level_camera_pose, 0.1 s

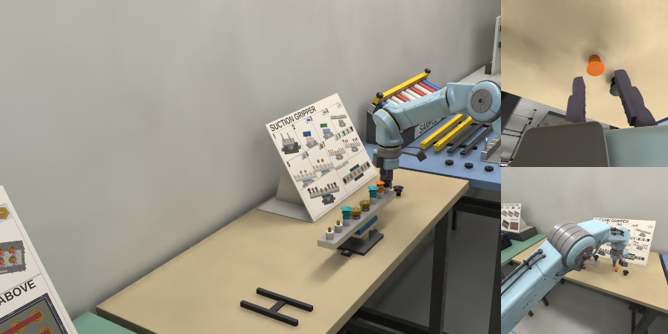R 370 655 1607, 0 100 0, -17 0 99, 34. Base. Camera 715, -2 34 94, 100 5 0
R592664652500600500483500599034 B500500500

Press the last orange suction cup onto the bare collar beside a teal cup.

R592664652500600500484500599034
